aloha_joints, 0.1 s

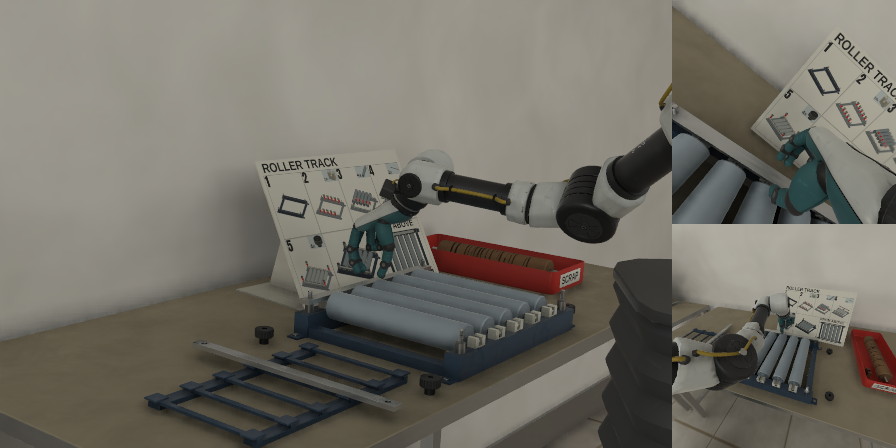R joints 25 46 63 32 -59 15, 495 -638 89, 1 1 -100, 85 -53 0, 33, tips 15 23 124, 24 71 126, 6 71 125, -10 40 64, -21 39 59. Torso joints 428. Base. Camera 378 1199 532, 10 -98 -19, -99 -11 5
[0.435, 0.798, 1.103, 0.562, -1.022, 0.263, 0.35, 0.015, 0.023, 0.124, 0.024, 0.071, 0.126, 0.006, 0.071, 0.125, -0.010, 0.040, 0.064, -0.021, 0.039, 0.059, 0.428, 0.000, 0.000, 0.000]

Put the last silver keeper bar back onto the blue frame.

[0.433, 0.819, 1.141, 0.574, -1.057, 0.279, 0.34, 0.015, 0.023, 0.124, 0.024, 0.071, 0.126, 0.006, 0.071, 0.125, -0.010, 0.040, 0.066, -0.021, 0.039, 0.059, 0.428, 0.000, 0.000, 0.000]
